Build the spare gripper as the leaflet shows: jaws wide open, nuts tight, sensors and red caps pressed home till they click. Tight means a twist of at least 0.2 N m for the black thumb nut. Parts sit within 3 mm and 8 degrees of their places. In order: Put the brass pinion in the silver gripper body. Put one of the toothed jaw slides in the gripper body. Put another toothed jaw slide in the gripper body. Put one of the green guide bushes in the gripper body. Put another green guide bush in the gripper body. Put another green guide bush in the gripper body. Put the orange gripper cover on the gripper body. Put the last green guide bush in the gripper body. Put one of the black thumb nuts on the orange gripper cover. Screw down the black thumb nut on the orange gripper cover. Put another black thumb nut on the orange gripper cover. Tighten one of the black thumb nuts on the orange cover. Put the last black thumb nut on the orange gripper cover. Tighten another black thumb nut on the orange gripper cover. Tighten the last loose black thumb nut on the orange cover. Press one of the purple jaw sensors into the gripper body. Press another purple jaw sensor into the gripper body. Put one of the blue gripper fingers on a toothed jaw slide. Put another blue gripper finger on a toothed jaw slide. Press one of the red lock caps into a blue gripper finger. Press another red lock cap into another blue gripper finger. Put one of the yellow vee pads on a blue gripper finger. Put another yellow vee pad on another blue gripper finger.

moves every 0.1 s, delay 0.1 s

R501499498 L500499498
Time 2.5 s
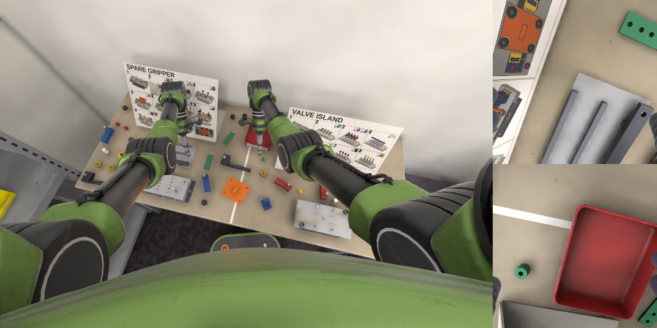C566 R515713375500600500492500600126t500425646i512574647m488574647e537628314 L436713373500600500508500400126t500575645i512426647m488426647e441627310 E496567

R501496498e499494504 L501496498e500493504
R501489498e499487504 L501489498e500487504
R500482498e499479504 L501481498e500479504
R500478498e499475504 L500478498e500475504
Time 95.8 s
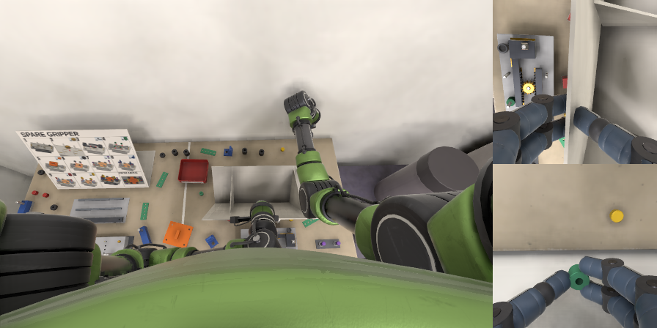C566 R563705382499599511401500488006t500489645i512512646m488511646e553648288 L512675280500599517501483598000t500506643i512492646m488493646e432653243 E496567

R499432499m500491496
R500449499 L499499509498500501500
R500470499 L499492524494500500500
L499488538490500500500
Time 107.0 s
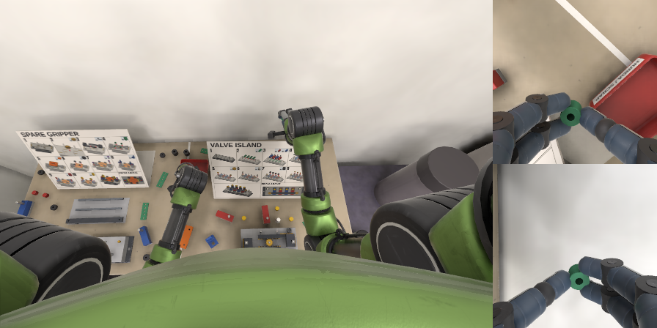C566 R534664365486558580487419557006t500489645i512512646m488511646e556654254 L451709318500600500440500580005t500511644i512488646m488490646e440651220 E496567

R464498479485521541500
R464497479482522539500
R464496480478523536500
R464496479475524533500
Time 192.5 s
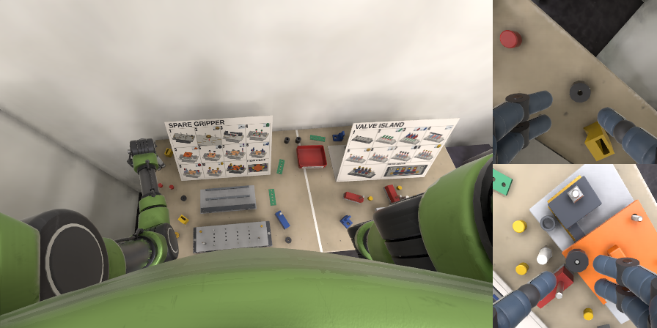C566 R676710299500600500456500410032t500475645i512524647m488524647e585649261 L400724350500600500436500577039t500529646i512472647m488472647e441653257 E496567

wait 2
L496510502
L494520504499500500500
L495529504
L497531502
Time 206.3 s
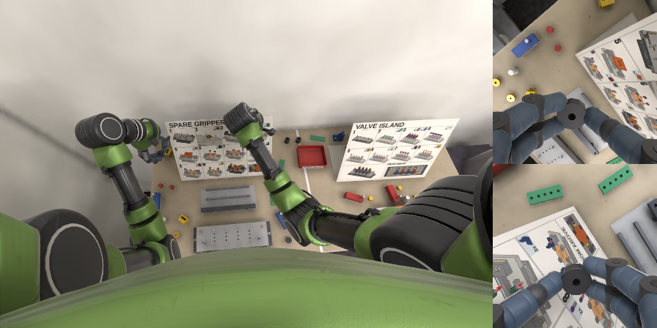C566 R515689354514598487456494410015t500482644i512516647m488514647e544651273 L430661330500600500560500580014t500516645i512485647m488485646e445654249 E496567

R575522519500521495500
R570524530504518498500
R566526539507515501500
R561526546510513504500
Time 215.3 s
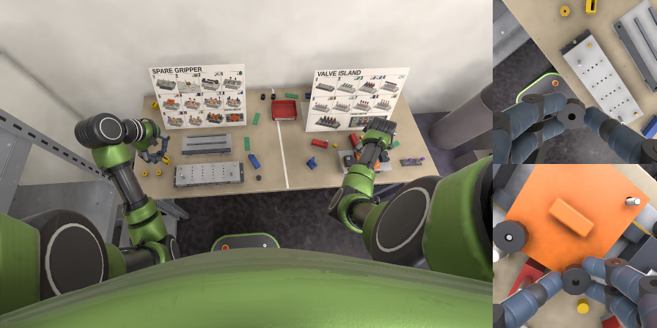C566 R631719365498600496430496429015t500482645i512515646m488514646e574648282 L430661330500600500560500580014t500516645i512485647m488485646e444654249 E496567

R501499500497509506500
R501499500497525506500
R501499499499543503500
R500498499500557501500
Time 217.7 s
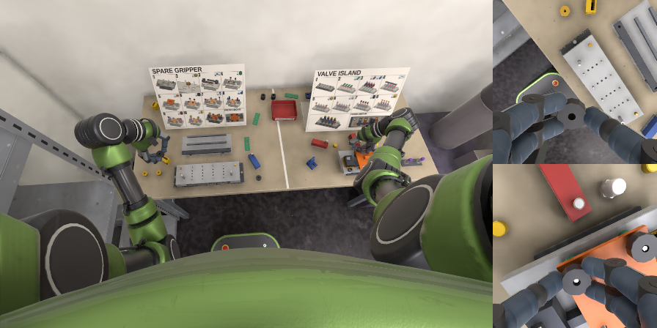C566 R630719365510599495593489465015t500483645i512514646m488514647e590636296 L430661330500600500560500580014t500516645i512485647m488485646e444654249 E496567

R500498501501569500500
R500498501501569500500
R501498500501569500500
R501498500501568499500
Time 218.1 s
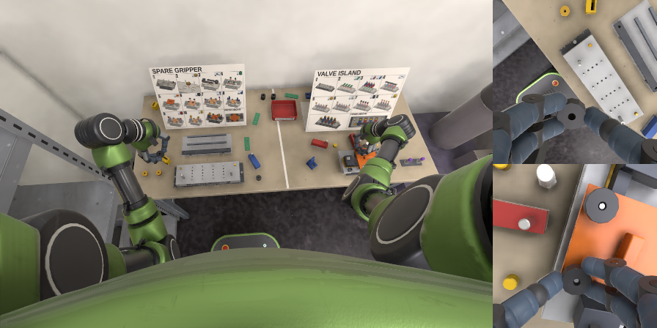C566 R630719365504599489536489407015t500483645i512514646m488514647e584643288 L430661330500600500560500580014t500516645i512485647m488485646e444654249 E496567

R501498500501565499500t500512496i500488495m500489496
R500498500501547499500t500504499i500496499m500496499
R499498500501524499500t500499500i500501500m500501500
R498498500500490500500t500498500i500502500m500502500
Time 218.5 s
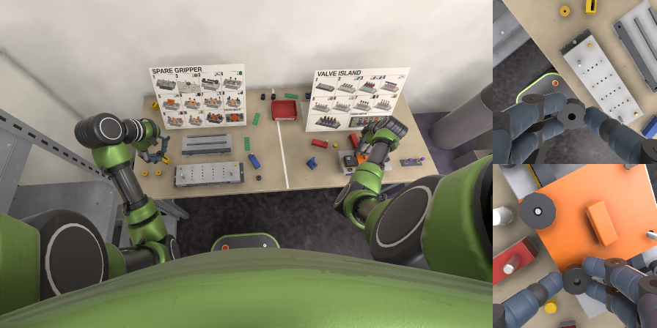C566 R631719365497599490468489406016t500482645i512515647m488515647e578646284 L430661330500600500560500580014t500516645i512485647m488485646e444654249 E496567

R498498499500462500500t500497500i500502499m500502499
R498498499500443500500t500496500i500503499m500503499
R498499499500434500500
R498498500501431500500m500503500
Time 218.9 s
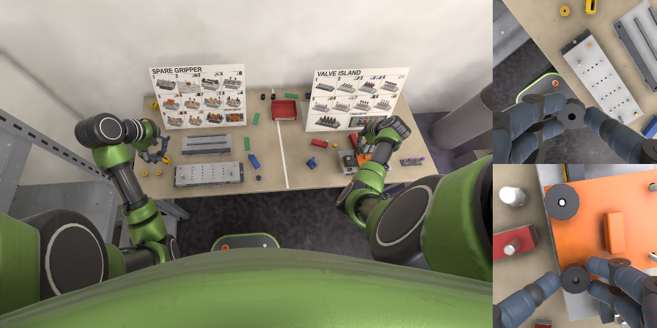C566 R630719365502599489511489401023t500479645i512518646m488518646e580645285 L430661330500600500560500580014t500516645i512485647m488485646e444654249 E496567

R497499499501431501500t500501500i500503500m500503500
R498499499500431501500t500501500
R498499498500431501500t500500501
R498498498500431501500t500499500
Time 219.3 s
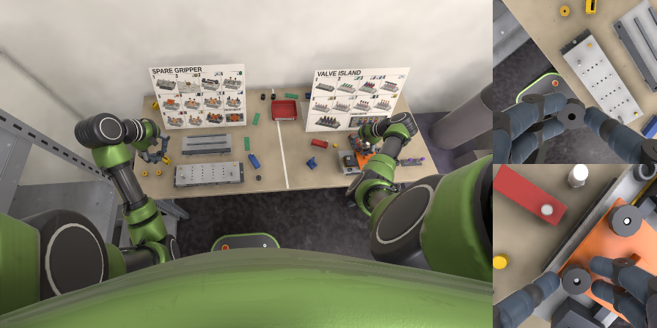C566 R630719365510599494581489442026t500478645i512521646m488521646e586641291 L430661330500600500560500580014t500516645i512485647m488485646e444654249 E496567

R498498497499431501500t500499500
R499498497499431501500
R499498497499431501500
R499498497499431501500
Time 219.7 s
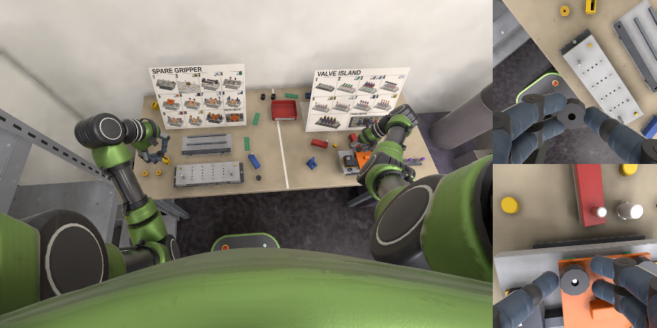C566 R630719365511599503597489522027t500477645i512522646m488522646e592633300 L430661330500600500560500580014t500516645i512485647m488485646e444654249 E496567

R499498497499432500500
R499498497499447500500
R498498497499470500500
hold
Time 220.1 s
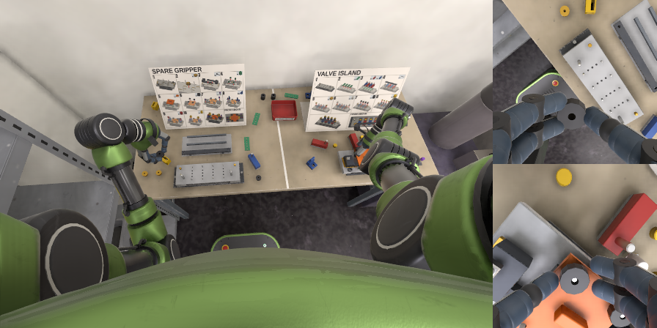C566 R630719364505599509558489581027t500477645i512522646m488522646e593628306 L430661330500600500560500580014t500516645i512485647m488485646e444654249 E496567

hold
R499499499
R500499499500499500500
R500499499500483500500
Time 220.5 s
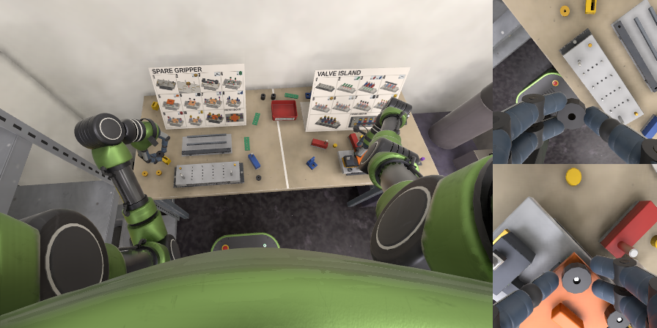C566 R630718364505599509553490584027t500477645i512522646m488522646e592628307 L430661330500600500560500580014t500516645i512485647m488485646e444654249 E496567

R500499499500461500500
R500499499500443500500
R500499499500434499500
R500498498500432499500
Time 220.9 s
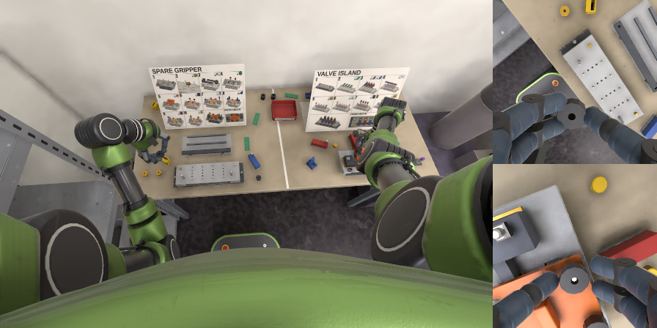C566 R630719364500599511509489599027t500477645i512522646m488522646e590628307 L430661330500600500560500580014t500516645i512485647m488485646e444654249 E496567

R500498499500431499500
R501498499500431499500
R501499499500431499500
R500499499500431499500
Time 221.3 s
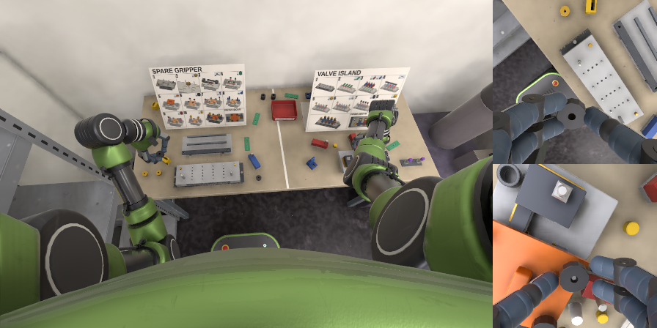C566 R631718364491599507425489566027t500477645i512522646m488522646e582638299 L430661330500600500560500580014t500516645i512485647m488485646e444654249 E496567

R500499500500431499500
R500499500500431499500
R500499500501431499500
R499499500501432500500
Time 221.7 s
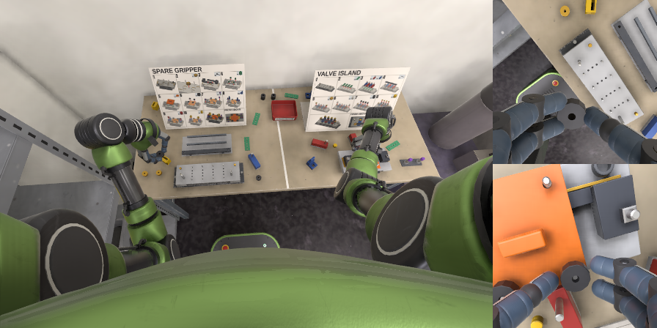C566 R631718365489599499401489499027t500477645i512522646m488522646e578642292 L430661330500600500560500580014t500516645i512485647m488485646e444654249 E496567

R499499500501433500500
R500499500501450499500t500504500i500496500m500495500
R501500499502475499500
R500500499501506500500t500504500i500496500
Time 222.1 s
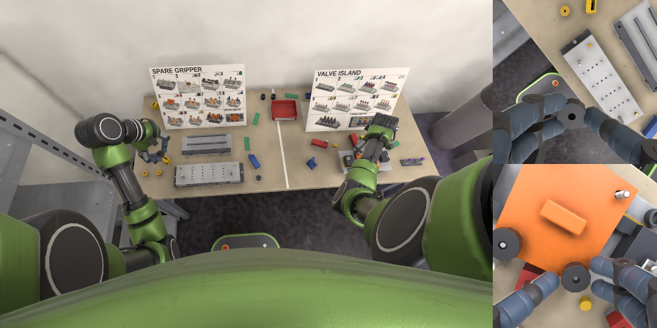C566 R631718365493599492426489434024t500479645i512520646m488520646e577646286 L430661330500600500560500580014t500516645i512485647m488485646e444654249 E496567

R499500498501533500500t500504500i500496500m500495500
R500500498500552500500t500504500i500496500m500501500
R500499498500562500500t500501500i500501500m500499500
R500499498500567500500t500507497i500496498m500496498
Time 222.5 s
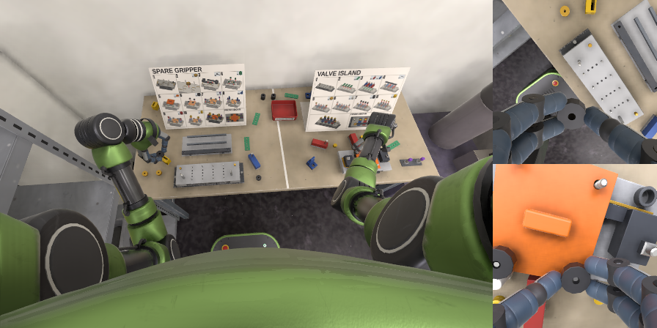C566 R631719365489599497403489476019t500481646i512517647m488517647e577645289 L430661330500600500560500580014t500516645i512485647m488485646e444654249 E496567

R499499497500569499500t500513495i500491497m500490497
R499499497499570499500t500517492i500487495m500487495
R499499497499570500500t500516493m500489496
R498498498499570500500t500516493
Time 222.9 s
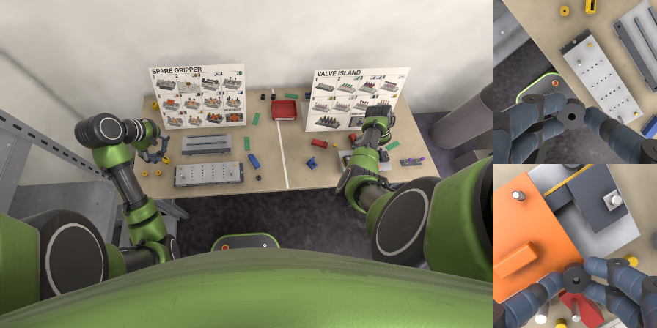C566 R631719364490599506412489547015t500483645i512516646m488514646e579641295 L430661330500600500560500580014t500516645i512485647m488485646e444654249 E496567

R498498498499569500500i500488496
R497498498499569501500
R497498499499569501500
R497498499499570501500
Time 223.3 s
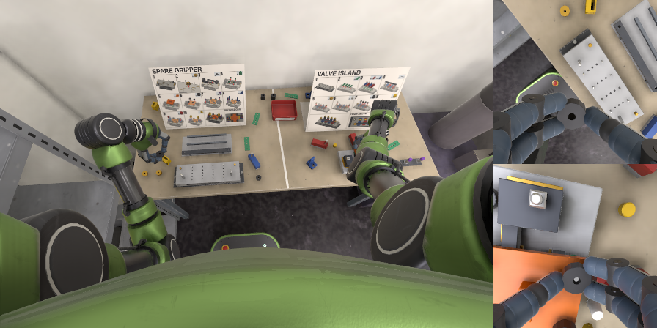C566 R631719364498599511476489596015t500483644i512516646m488514646e585634304 L430661330500600500560500580014t500516645i512485647m488485646e444654249 E496567

R497498500499570501500
R497498500500570501500
R497498501500569501500
R498498501501569501500
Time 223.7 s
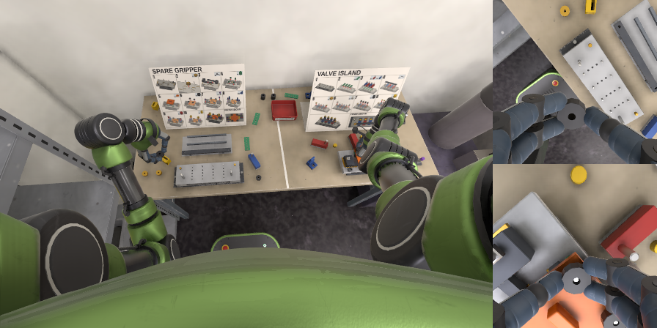C566 R630719364507599508556489582015t500483644i512516646m488514646e592628308 L430661330500600500560500580014t500516645i512485647m488485646e444654249 E496567

R498498502501569501500
R498498502502570501500
R499498502502570501500
R499498502502570501500
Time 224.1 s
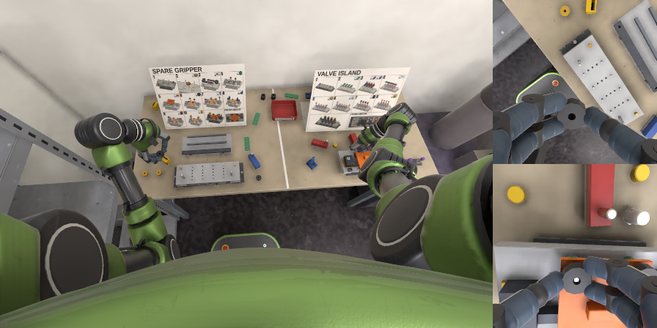C566 R630719364512599501598488514015t500483644i512516646m488514646e593631302 L430661330500600500560500580014t500516645i512485647m488485646e444654249 E496567

R500498502502569501500
R500498502502569501500
R501498502502569500500
R501498501501569500500
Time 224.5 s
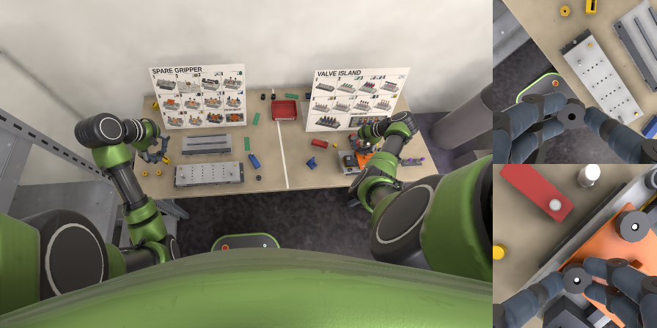C566 R630719365508599492576489436015t500483644i512516646m488514646e588639293 L430661330500600500560500580014t500516645i512485647m488485646e444654249 E496567

R501498501501569500500
R501498500501568499500
R501498500501567499500
R501498500501555499500t500508497i500494498m500494498
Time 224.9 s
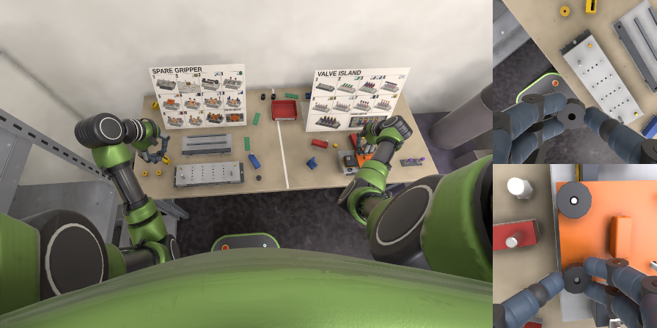C566 R630719365500599488503488401015t500483644i512516646m488514646e581645286 L430661330500600500560500580014t500516645i512485647m488485646e444654249 E496567

R500498500502534499500t500499500i500499500m500499500
R499498500501504499500t500498500i500501500m500501500
R499498499500472500500t500497500i500502500m500502500 Li500510497
R498498499500449500500t500497500i500503499m500503499
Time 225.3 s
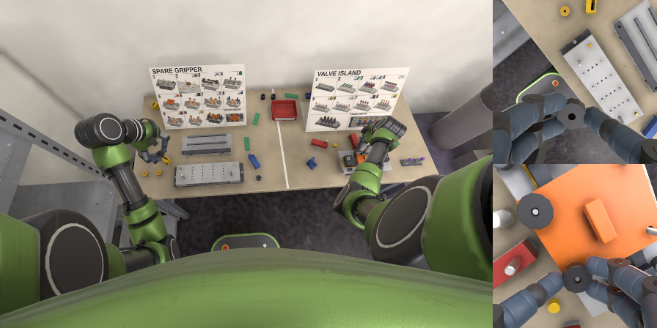C566 R630719365498599489477489403019t500481644i512518647m488516646e579646284 L430661330500600500560500580014t500516645i512484647m488485646e444654249 E496567

R498498499500437500500
R498498500501441501500
R498499500501460501500
Ri500501501m500502501
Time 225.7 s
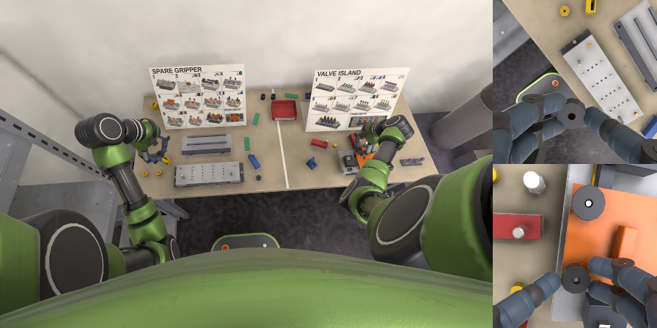C566 R630718365505599490537489408023t500479644i512520646m488519645e582644286 L430661330500600500560500580014t500516645i512484647m488485646e444654249 E496567

Rm500502501
Rm500502501
Rt500499500
Rt500499501i500501500
Rt500498501m500501500
R499498498
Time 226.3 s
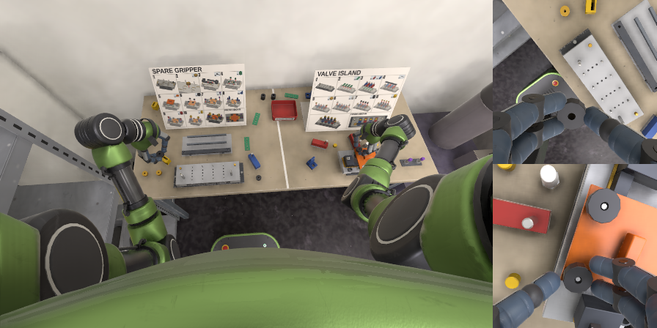C566 R630718365505599491546490412026t500478645i512521647m488521647e583643288 L430661330500600500560500580014t500516645i512484647m488485646e444654249 E496567

hold
hold
hold
R499499498500477500500
R499499498500453500500
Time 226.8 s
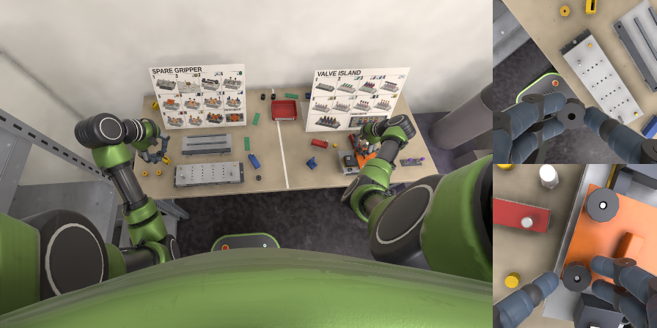C566 R630718365505599491546490412028t500477645i512522647m488522647e583643287 L430661330500600500560500580014t500516645i512484647m488485646e444654249 E496567

R499499498500437500500
R498499498500432500500
R498499498500431501500
R498498498499431501500
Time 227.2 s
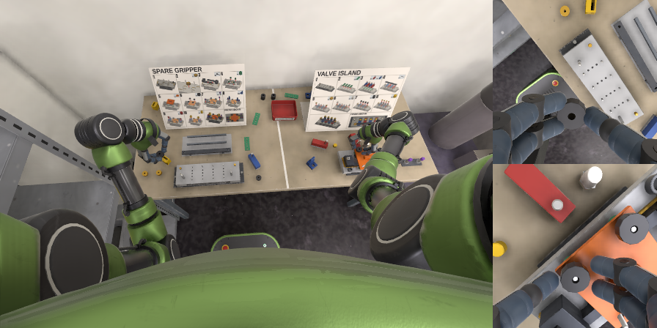C566 R630718365510599496589489457028t500477645i512522647m488522647e588639293 L430661330500600500560500580014t500516645i512484647m488485646e444654249 E496567

R499498497499431501500
R499498497499431500500
R499498497499431500500
R499498498499431500500
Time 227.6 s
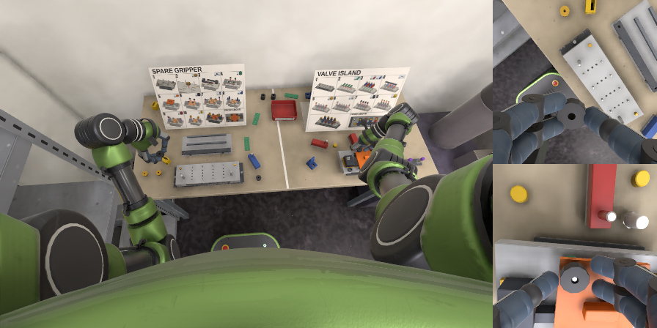C566 R630719364510599505592489538028t500477645i512522647m488522647e593631302 L430661330500600500560500580014t500516645i512484647m488485646e444654249 E496567

R499498498499431500500
R500498498499431500500
R500499498499431500500
R500499498499431500500
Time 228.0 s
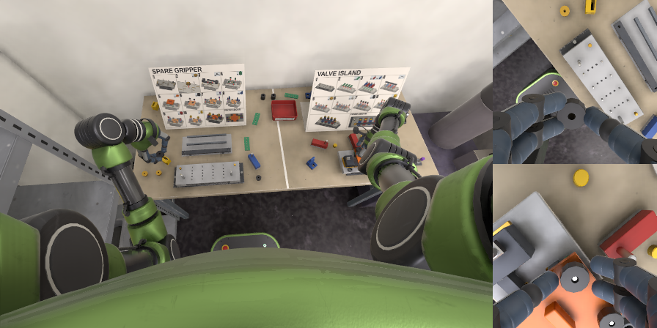C566 R630718364503599511533489594028t500477645i512522647m488522647e591629307 L430661330500600500560500580014t500516645i512484647m488485646e444654249 E496567

R500498499500431499500
R500499499500431499500
R500499499500431499500
R500499499500431499500
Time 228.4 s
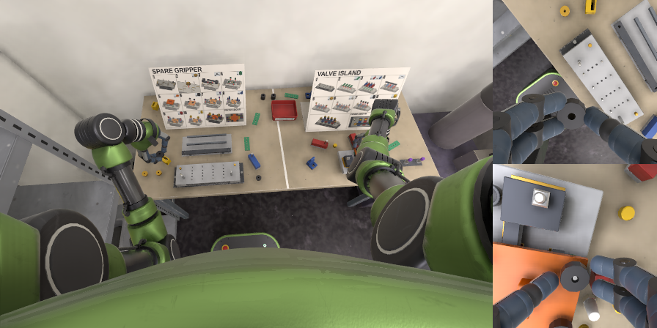C566 R631718364494599509453489588028t500477645i512522647m488522647e585635302 L430661330500600500560500580014t500516645i512484647m488485646e444654249 E496567

R500499499500431499500
R500499500500431499500
R500499500501431499500
R500499500501432499500
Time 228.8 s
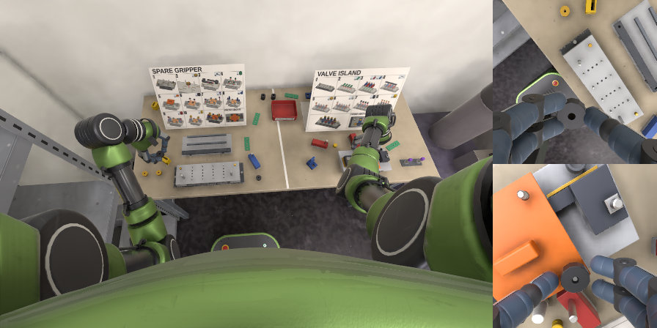C566 R631718364489599501403489523028t500477645i512522647m488522647e579642294 L430661330500600500560500580014t500516645i512484647m488485646e444654249 E496567

R500499500501433500500
R499499501501436500500t500503500i500497500m500497500
R500499500502456499500t500505500i500495500m500495500 Li500511496
R501500500502483499500i500495500
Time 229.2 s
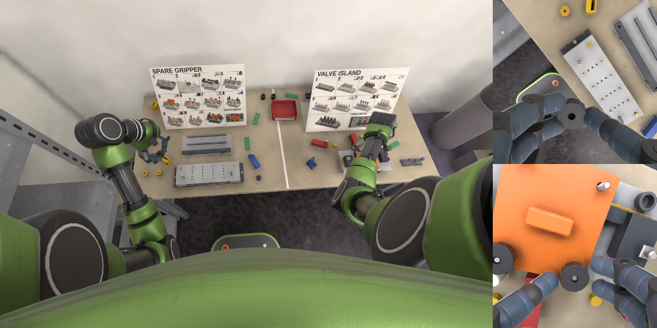C566 R630718365491599493417488446027t500478645i512522647m488521647e577646286 L430661330500600500560500580014t500516645i512484647m488485646e444654249 E496567

R500500498501515500500t500505500i500495500m500495500
R500500498500539500500t500499500i500495500m500498500
R499499497500556500500t500499500i500495500m500500499
R500499498500565500500t500506498i500497499m500496499
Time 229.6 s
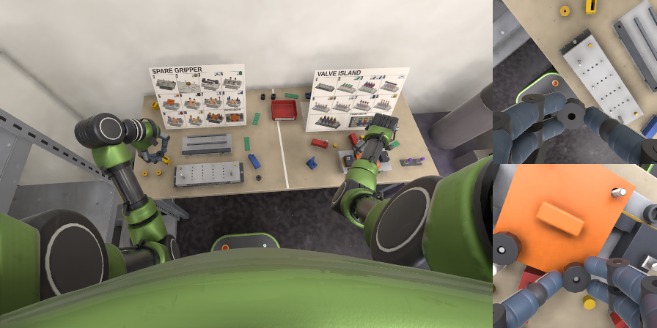C566 R631719365491599494416489448018t500481646i512516647m488517647e576646286 L430661330500600500560500580014t500516645i512484647m488485646e444654249 E496567

R500499498500568499500t500515495i500494497m500491497
R500499498499569499500t500521491i500490495m500487495
R499499498499570499500t500518492i500489495
R499498498499570500500
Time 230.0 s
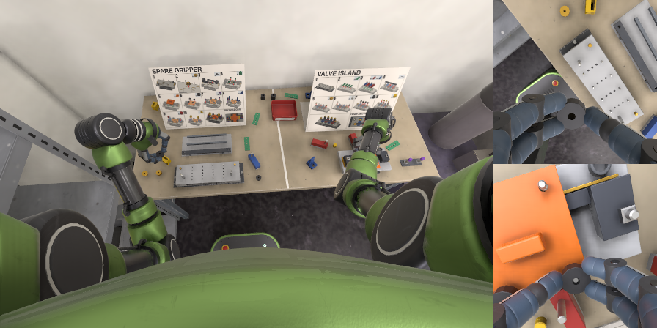C566 R631719364490599504406489533015t500483645i512514646m488515646e580641295 L430661330500600500560500580014t500516645i512484647m488485646e444654249 E496567

R498498498499570500500
R498498498499569500500i500489496
R498498498499569500500
R498497499499569501500
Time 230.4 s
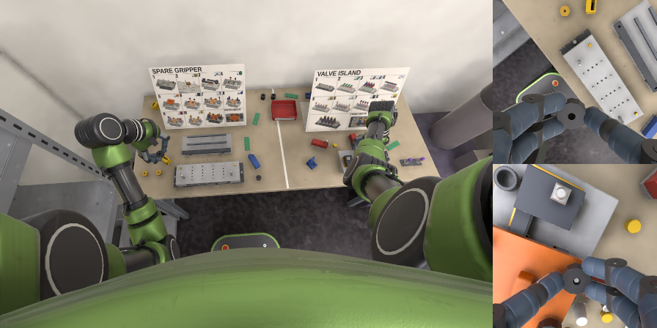C566 R631719364495599510453489588014t500483645i512514646m488515646e584635302 L430661330500600500560500580014t500516645i512484647m488485646e444654249 E496567

R498497499500570501500
R498497500500570501500
R498497500500570501500
R498497500500569501500
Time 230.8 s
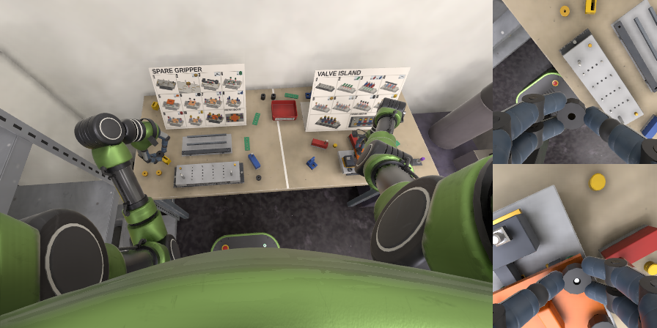C566 R630719364504599510534489593014t500483645i512514646m488515646e591629307 L430661330500600500560500580014t500516645i512484647m488485646e444654249 E496567

R498497500501569502500
R498498501501569501500
R499497501501570501500
R499497501501570501500
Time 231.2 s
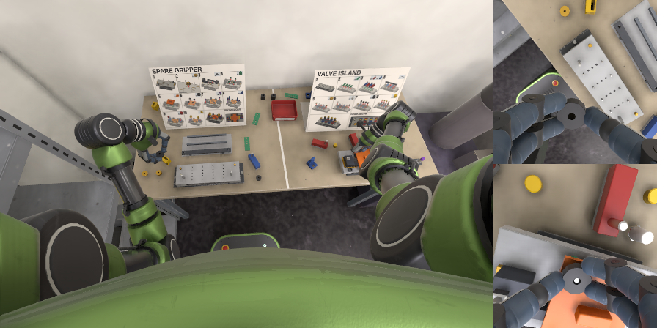C566 R630719364511599504592489538014t500483644i512514646m488515646e592631303 L430661330500600500560500580014t500516645i512484647m488485646e444654249 E496567

R499498501502570501500
R500498501502569501500
R500497500502569500500
R500497500502567500500
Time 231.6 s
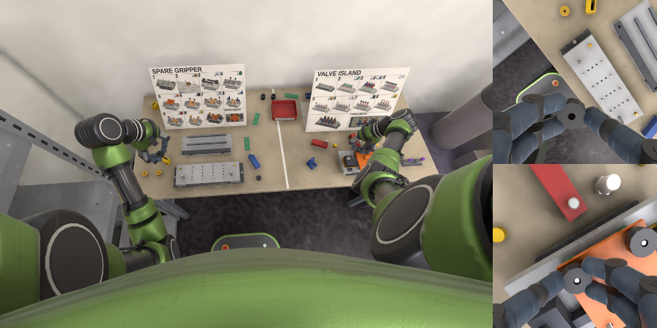C566 R630719364510599495590489457014t500483644i512515646m488515646e589638294 L430661330500600500560500580014t500516645i512484647m488485646e444654249 E496567

R500497500502549500500
hold
R499497499501509500500
hold
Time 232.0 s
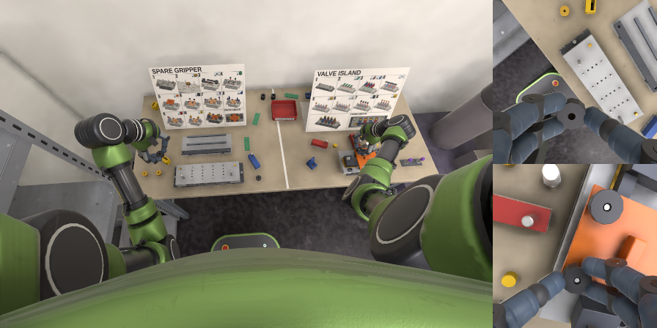C566 R630719365505599491547489412014t500483644i512515646m488515646e583643287 L430661330500600500560500580014t500516645i512484647m488485646e444654249 E496567

hold
R500497499500523499500
R500498499500546499500
R500498499500562499500
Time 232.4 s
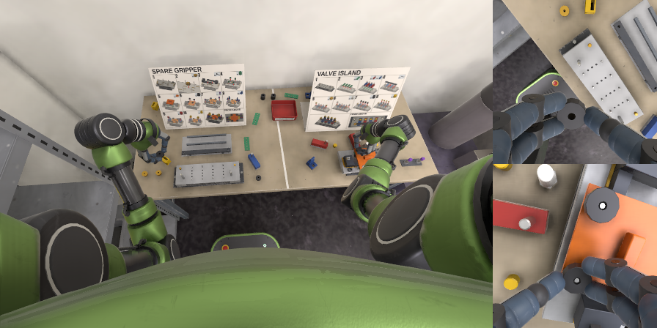C566 R630719365504599490540489409014t500483644i512515646m488515646e583643287 L430661330500600500560500580014t500516645i512484647m488485646e444654249 E496567

R500497499501564500500t500513496i500491497m500490497
R500497499502547499500t500505499i500496499m500496499
R499497499502524499500t500499500i500501500m500501500
R498497499501490499500t500498500i500502500m500502500
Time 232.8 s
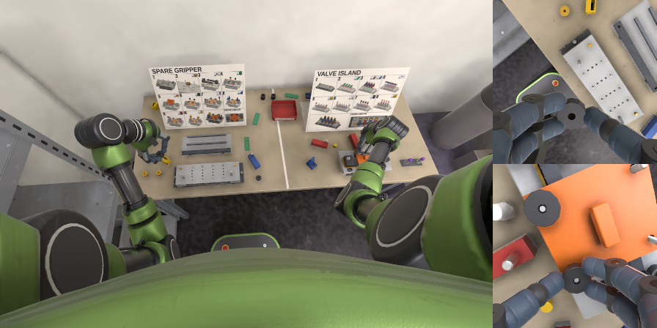C566 R630719365497599489472489405015t500483645i512515646m488515646e578646284 L430661330500600500560500580014t500516645i512484647m488485646e444654249 E496567

R498497499500462500500t500497499i500503499m500503499
R498498499500443500500i500503500m500503500
R498499500500436500500t500499499m500503500
R498499500501434500500i500502500
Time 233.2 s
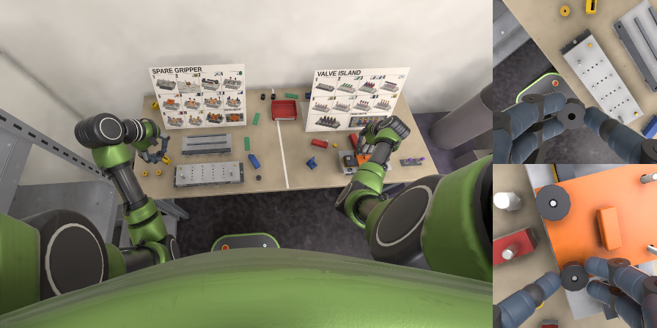C566 R630718365502599489512489401022t500479645i512518646m488518646e581645286 L430661330500600500560500580014t500516645i512484647m488485646e444654249 E496567

R498498499501433500500
R499498499501433501500i500502500m500501500
R499498498500433501500t500500501i500502500m500501500
R499498498500433501500t500499501i500502500m500502500
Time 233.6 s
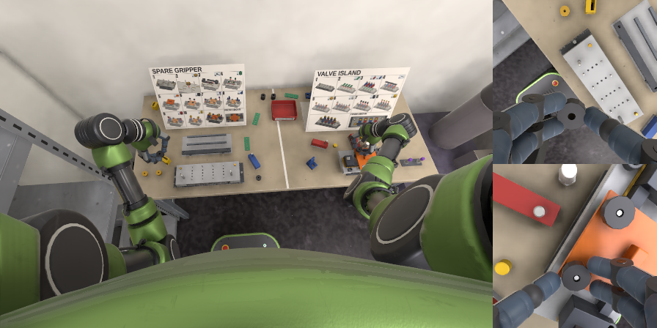C566 R630718365509599493573489433024t500479644i512519646m488520646e586641290 L430661330500600500560500580014t500516645i512484647m488485646e444654249 E496567

R499498498500433501500
R499498498500434501500t500499500 Li500512495
R499498498499434500500t500499500
R499498497499434500500
